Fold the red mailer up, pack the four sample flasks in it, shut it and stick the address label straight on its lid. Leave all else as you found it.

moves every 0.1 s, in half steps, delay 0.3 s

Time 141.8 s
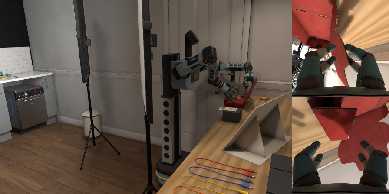C515 R669614674581559495539453579095t519445631i519556631m481556631r481445631e601531624 L720609725480568429598509482021t519518631i519481631m481481631r481519631e670575810

Lt500495500i500505500m500505500r500494500
Lt500495500i500505500m500505500r500494500
Lt500495500i500505500m500505500r500494499
Lt500495500i500501500m500505500r500499499
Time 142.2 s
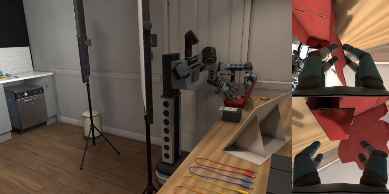C515 R669614674581559496539452578095t519445631i519556631m481556631r481445631e600531623 L721609725480568429598510482009t519512631i519487631m481487631r481512632e670575810

Lt500499500m500505500
R497500497502500499500t500509500i500491500m500489500r500510500 L496498499499500498500t500496498i500508497m500505498r500492497
R494504487509498495500t500512500i500488500m500486500r500513500 L492496500498500494500t500491495i500517492m500513493r500482492
R491510478515498493500t500512500i500488500m500487500r500512500 L487496504495500491500t500485492i500525487m500521488r500474486
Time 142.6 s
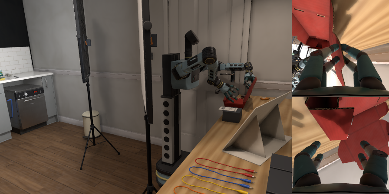C515 R669614674581559496539452579095t519445631i519556631m481556631r481445631e600531623 L721609725480568429598510482001t519507632i519489632m481492631r481509632e670575810

R487514472522498489500t500512500i500489500m500487500r500512500 L483494505494500487500t500484491i500526485m500523486r500473484
R487518472526498488500t500512500i500489500m500487500r500512500e456566430 L479494506493500483500
R488520474528498487500t500512500i500488500m500487500r500512500e447586422 L478494509492500481500
R490522476529496487500t500512500i500488500m500488500r500512500e437600425 L478494509492500480500
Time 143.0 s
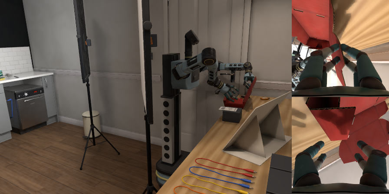C515 R668614672582557500537447576072t519457631i519545631m481543631r481456631e597535617 L719609725482567428598507482000t519505631i519491631m481493631r481507631e668573812

R492524480531496486500t500505500i500489500m500495500r500505500e431604433 L476494510492500480500
R493528483531496484500t500505500i500495500m500495500r500505500e431608446 L474496510492500480500
R494528487531498484500t500501500m500500501r500501500e438602460 L474496510492500480500
R496528493529498485500t500505499i500494499m500494499r500507499e448590474 L474498510492500481500e480468517
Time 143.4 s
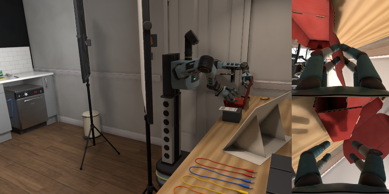C515 R667617668585551508533435568047t519470631i519533631m481531631r481468631e590546608 L717608727488566426598497482000t519505630i519491631m481494630r481507631e665569817

R497528497529500487500t500501500i500497500m500498500r500502500 L476498510492500481500e470464519
R498528501528500487500t500504499i500494499m500495499r500505499 L478498511493500483500e470468518
R499524504524500489500t500499500i500501500m500500501r500500501 L482498510493500483500e476468511
R497522505520500492500i500501500m500501500 L485500507494500487500
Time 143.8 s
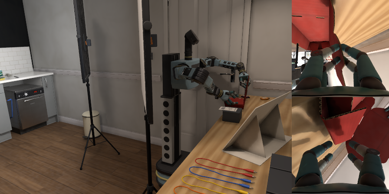C515 R666622666590540519525420554035t519475631i519526631m481526631r481474631e578565600 L712607728497563422597484483000t519505630i519492631m481494630r481507631e658560822

Rr500499500
Rm500501500
R498500501 L496498501
hold
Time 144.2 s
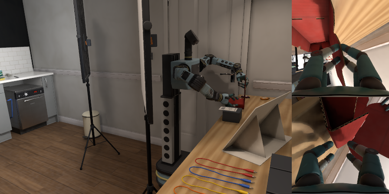C515 R667626667592532523520412543034t519475631i519525631m481525631r481475631e575574600 L710607730502560420595475484000t519505630i519492631m481494630r481507631e654556824

hold
hold
R510502505499496498500
R521504513498494499500
R525498520492496502500
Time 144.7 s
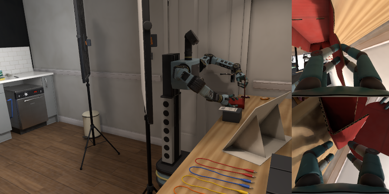C515 R667626667592531524520411541034t519475631i519525631m481526631r481475631e575574600 L710607730502559420595474484000t519505630i519492631m481494630r481507631e654555824

R518490524487498506500
R512484526483500507500
R506484525480500508500
R505486524478500509500
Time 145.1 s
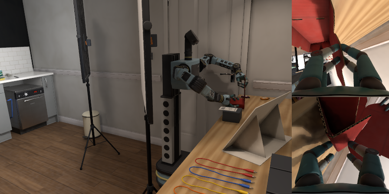C515 R670627669591532525519412544035t519474631i519525631m481526631r481475631e580573601 L710607730502559420595474484000t519505630i519492631m481494630r481507631e654555824

R505490522478500509500 L498500499
R506490521478500509500e551458524
R506492519478500509500e549458529
R505492515480500508500e545458530
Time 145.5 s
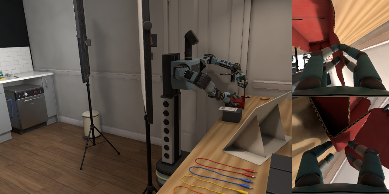C515 R671625673590538522522418552035t519474631i519525631m481526631r481475631e586569603 L710607730502559420595474484000t519505630i519492631m481494630r481507631e654555824

R504494511480500508500t500502500e538464528
R501494510481500508500e530468524
R500494508483500507500e525472522
hold
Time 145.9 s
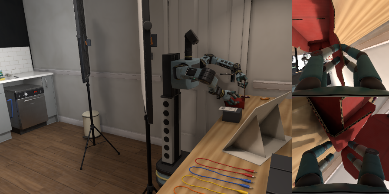C515 R673624676587546516527428563036t519473631i519525631m481526631r481475631e595560608 L710607730502559420595474484000t519505630i519492631m481494630r481507631e654555824

Rt500503500
hold
hold
hold
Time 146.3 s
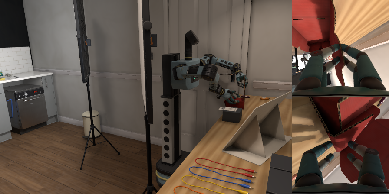C515 R673623677585551512530434569035t519474631i519525631m481526631r481475631e598557611 L710607730502559419595474484000t519505630i519492631m481494630r481507631e654556824

R499498502496500501500t500501500i500495500m500495500r500504500
R500498506489502504500
R502500512483502505500i500498500m500495500r500504500
R502500514480504508500i500501500m500495500r500504500
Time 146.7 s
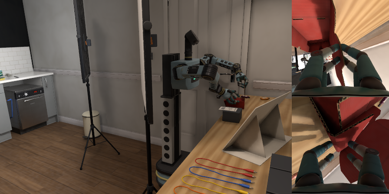C515 R673623677585551512530435570035t519474631i519526631m481525631r481475631e598557611 L710607730502559419595474484000t519505630i519492631m481494630r481507631e654556824

R502502512478504509500m500495500r500504500
R499502511476502511500r500504500
R499504509474500512500t500502499i500498499m500499500r500500501e532470543
R500504506474500512500t500507498i500489497m500493497r500507498e531470545
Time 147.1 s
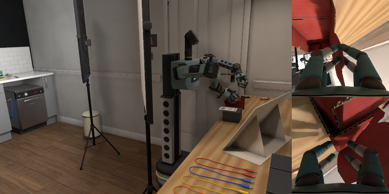C515 R674623679583555504533444576035t519474632i519525631m481519631r481480631e604553616 L710607730502559420595474484000t519505630i519492631m481494630r481507631e654556824

R500506506472500513500
R499508504472500511500m500494498
R499512502471500513500
R499500498502500499500t500503499i500485497m500497499r500503499
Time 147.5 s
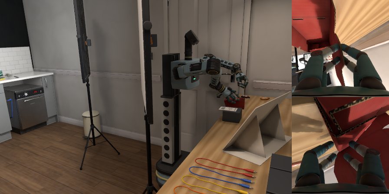C515 R675624681580560496537457583033t519479630i519528631m481513629r481485630e609548623 L710607730502559420595474484000t519505630i519492631m481494630r481507631e654556824

Rt500504499i500483497m500496499r500504499
Rt500505499i500482497m500495499r500505499
Rt500506498i500482496m500495498r500505498
Rt500507498i500481495m500494498r500506498
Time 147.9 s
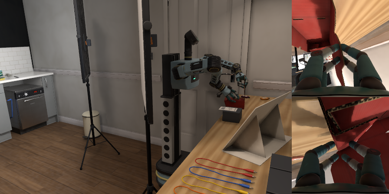C515 R675623681578562492538462585031t518480630i519527631m481510628r481489629e610546626 L710607730502559419595474484000t519505630i519492631m481494630r481507631e654556824

Rt500509498i500480495m500494498r500506498
Ri500479494m500494498r500506498
R497502497504500499500t500507498i500483495m500498499r500502499
R497502497509500495500t500500499i500493498m500509502r500492502
R496502495517500493500t500495501i500501500m500518504r500484503
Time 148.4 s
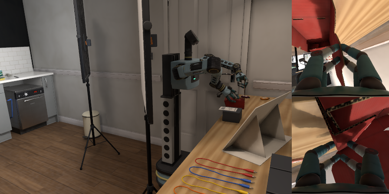C515 R675623681579561494537459584027t518481630i519524631m481505627r481493628e609548624 L710607730502559420595474483000t519505630i519492631m481494630r481507631e654556824

R496500493519500492500t500494501i500504500m500519503r500483503 Li500524487m500521488r500473484
R495500491522500491500t500494501
R495498491524500490500t500496501i500504501e475522466
R493498490526500488500i500501500e471526465
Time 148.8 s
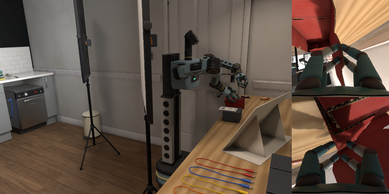C515 R675623681580560497536455582026t518479630i519522631m481512629r481487629e608549621 L710607730502559420595474483000t519505630i519492631m481494630r481507631e654556824

R492498488526500488500
R491500486528500487500
R491500484528500489500
R490504482528500487500t501501499
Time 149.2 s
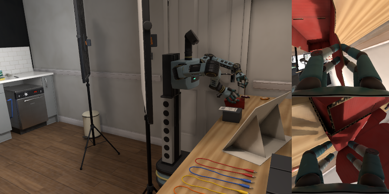C515 R674622679584554506533441574037t518472632i519526631m481525631r481475631e602554614 L710607730502559419595474483000t519505630i519492631m481494630r481507631e654556824

R490508480528500487500t501502499
R487512477529500487500
R485514473529500487500t500502500
R483518463529500487500e431550465
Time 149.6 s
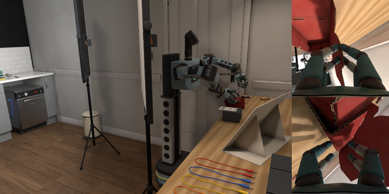C515 R673622677587548513530430565037t518472632i519525631m481526631r481475631e597559609 L710607730502559419595474483000t519505630i519492631m481494630r481507631e654556824

R478522455529498487500e421548468
R465522454525494492500
R448518461518488499500
R442512482509482503500
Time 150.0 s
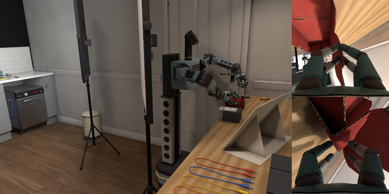C515 R671624673590539520524418552035t519474631i519525631m481526631r481475631e587568603 L710607730502559419595474483000t519505630i519492631m481494630r481507631e654556824

R447508506504476507500
R455506522502474508500
R461504529500474508500
R463502530500474508500
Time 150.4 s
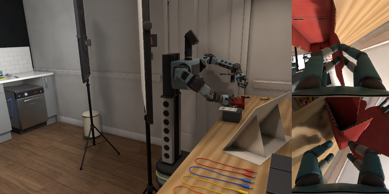C515 R664627666590534529520412543034t519475631i519525631m481526631r481475631e572572599 L710607730502559419595474483000t519505630i519492631m481494630r481507631e654556824

R464500532498476507500
R466500533500476506500
R470498532500478506500
R480498523499484504500
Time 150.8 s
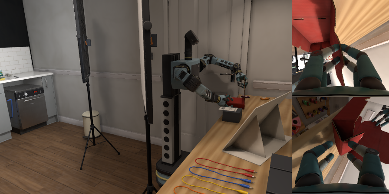C515 R657628671583538542517412545034t519475631i519525631m481526631r481475631e567571598 L710607730502559419595474483000t519505630i519492631m481494630r481507631e654556824

hold
hold
hold
hold
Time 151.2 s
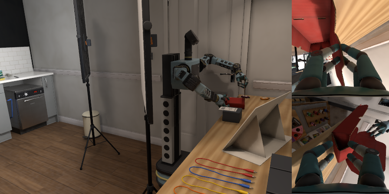C515 R652628676575541552515413547034t519475631i519525631m481526631r481475631e567569597 L710607730502559419595474483000t519505630i519492631m481494630r481507631e654556824

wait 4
R503500510506494498500
R507504517508488500500
R508504519506484498500 Li500523487r500473483
R505502517499482496500
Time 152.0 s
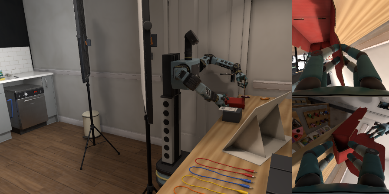C515 R652628678574541553514413547034t519475631i519525631m481526631r481475631e567570597 L710607730502559420595474484000t519505630i519492631m481494630r481507631e654556824

R503496516490480495500
R500492515484480495500
R502490514480480496500
R502492514479480494500
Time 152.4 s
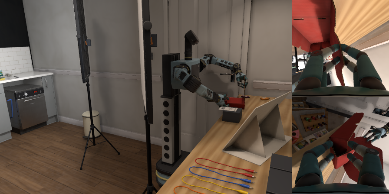C515 R654629680570539560509412547034t519475631i519525631m481526631r481475631e568573598 L710607730502559420595474484000t519505630i519492631m481494630r481507631e654556824

R502494514477482492500
R502494514474484491500
R502496512472486492500e558432524
R502498512472486492500r500501500e557430529
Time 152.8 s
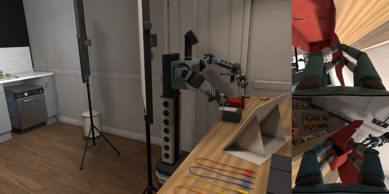C515 R654628683564544563500418557034t519475631i519525631m481526631r481474631e573567598 L710607730502559420595474484000t519505630i519492631m481494630r481507631e654556824

R502498512474488491500e556430533
R502496514474490491500e556430539
R503496516473494494500r500502500e559428549
R503498516473496494500e559430555
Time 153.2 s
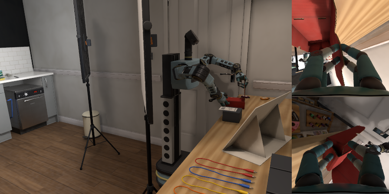C515 R654628686561551561490429569034t519475631i519525631m481526631r481473631e584554603 L710607730502559419595474484000t519505630i519492631m481494630r481507631e654556824

R505500515475498495500
R504502511477500494500r500504499
R502502508484500496500
R499500504r500505499 L495500497
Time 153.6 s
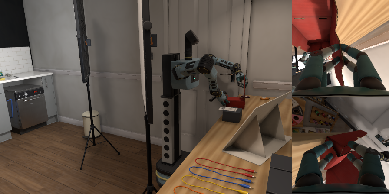C515 R655628688561557556485439578034t519475631i519525631m481526631r481472632e591545609 L710607730502559419595474484000t519505630i519492631m481494630r481507631e654555824

hold
Rr500505499
hold
hold
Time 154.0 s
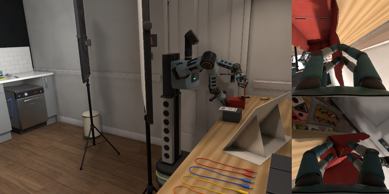C515 R655628689562560551485446583034t519475631i519525631m481526631r481473631e597538616 L710607730502559419595474484000t519505630i519492631m481494630r481507631e654555824

R501498504500508500500r500506499
R502498506502518499500
R502500508501528498500r500506500
R503500510501532498500
R503500510499534498500e537492547
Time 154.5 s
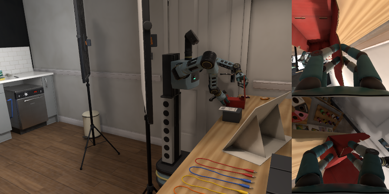C515 R656628689562561550486446583034t519475631i519525631m481526631r481474631e598538617 L710607730502559419595474484000t519505630i519492631m481494630r481507631e654555824

R503500510500536500500e539494551
R503500510500538500500r500505499
R505500511500538500500
R505500511499540498500
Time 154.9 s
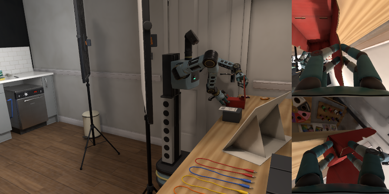C515 R657628690570560539500446584034t519475631i519525631m481526631r481475631e603536622 L710607730502559419595474484000t519505630i519492631m481494630r481507631e654555824

R506500513499538498500r500504499
R506498513501538498500i500500501r500503499e535518546
R508498512502536499500
R507498510502534499500
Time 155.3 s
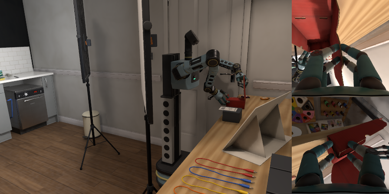C515 R658629691577560522518447583034t519475631i519525631m481526631r481476631e609537630 L710607730502559419595474484000t519505630i519492631m481494630r481507631e654556824

R505498511500530500500
R503500510500520500500i500501500
Ri500502500
hold
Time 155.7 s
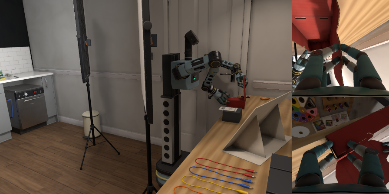C515 R660629692580560506535446577033t519475631i519525631m481526631r481475631e614539637 L710607730502559419595474484000t519505630i519492631m481494630r481507631e654556824

hold
hold
Rt500505500i500495500m500490500r500501500 L498500499502500501500
Rr500501500 L501498498503500503500
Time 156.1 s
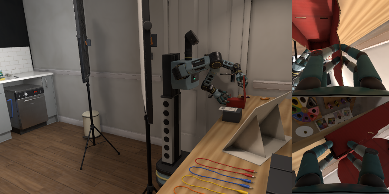C515 R660629692580560498541447574033t519475631i519525631m481526631r481474631e616541640 L710607730502559419595474484000t519505630i519492631m481494630r481507631e654556824

R498500501501500504500t500505500m500496500r500501500 L503498495504500505500
R496502495499498511500t500505500i500495500m500502500r500501500 L506498494504500505500
R494504494497496518500t500501500i500498500m500498500r500503500 L506498494504500507500
R496502493496496522500t500505498i500491497m500489497r500510497 L506498494504500507500t499485492i501523488m501521488r501472483
R496500495495498525500t500510496i500483493m500480493r500519494 L505498494
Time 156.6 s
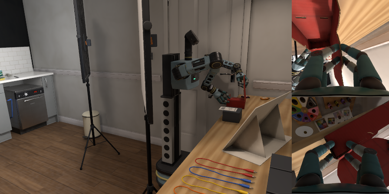C515 R660629692580560499541447574025t519480631i519521631m481519631r481474631e616541640 L710607730501560420596476483000t519505630i519492631m481494630r481507631e655557824

R499500498494500527500t500515493i500477489m500475488r500526490
R501498502494500529500t500511495m500480490e491468513
R501498504494500529500t500507498i500490496m500484493r500520493e491468517
R501496502497500530500t500504500i500495499m500487495r500515495e492470515
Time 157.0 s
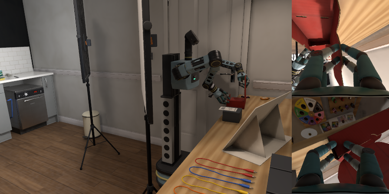C515 R660630691571570498547455576004t519488628i519509627m481511629r481480630e614537638 L712607729498562421596480482000t518505630i519492631m481494630r481507631e657560822

R501498502497500530500t500502500i500497500m500490496r500512496
R500498500499498532500t500492503i500512505m500509503r500500502
R500500500500498534500t500492503i500512505m500511504r500500502
R502500499500498534500m500512504r500501502
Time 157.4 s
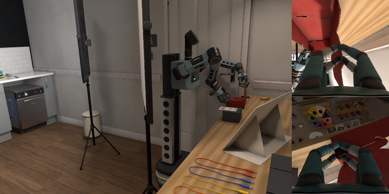C515 R660630692558582496554466577000t519492628i519504626m481508628r481484629e612532641 L712607729498562421596480483000t518505630i519492631m481494630r481507631e657559822

R502502499500498534500i500506502m500508502
R502502499501498531500i500505501
R502502499501498531500
R501502498501498531500i500504501m500500501r500503500
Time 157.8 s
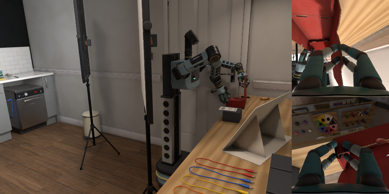C515 R660630692541591495558477578013t519484631i519513630m481518632r481482632e612530641 L712607729499562421596480483000t518505630i519492631m481494630r481507631e657559822

R501502498501496531500m500498500
R499504498501496531500m500497500r500504499
R500508500501496531500m500496499
R498510501501496529500m500496499
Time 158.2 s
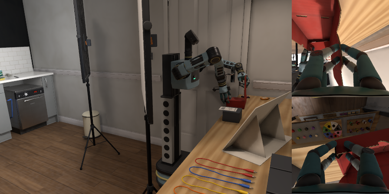C515 R660631692527596496561486578016t519484631i519516631m481522632r481482632e613533640 L712607729499562421596480483000t518505630i519492631m481494630r481507631e657559822

R498512499501496523500m500495499
R498514499503494518500r500504498
R495516497504494513500i500500501m500496499
Ri500499500r500504498
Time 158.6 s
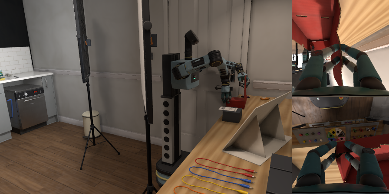C515 R660632692509600497560496580017t519484631i519518631m481519632r481483632e615539639 L712607729499562421596480483000t518505630i519492631m481494630r481507631e657559822

Rm500497499r500505498
R498504499
Ri500498499
Ri500498500
